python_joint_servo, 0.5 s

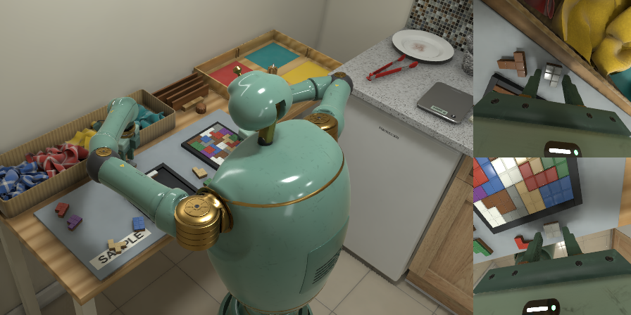R joints 89 72 -87 141 -133 105 41, 350 -271 47, -1 0 -100, -9 -100 0, 40. L joints 100 10 -96 63 121 -99 108, 609 58 38, 0 0 -100, 41 -91 0, 42. Torso joints 225. Base. Camera -439 812 1215, 46 -59 -67, -73 -67 9
right.servo_j([1.562, 1.262, -1.511, 2.468, -2.323, 1.840, 0.713])
right.gripper.move(0.040)
left.servo_j([1.748, 0.179, -1.677, 1.101, 2.110, -1.736, 1.879])
left.gripper.move(0.042)
torso.move(0.225)
base.move(0.000, 0.000, 0.000)

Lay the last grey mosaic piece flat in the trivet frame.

left.servo_j([1.736, 0.179, -1.679, 1.099, 2.096, -1.723, 1.874])
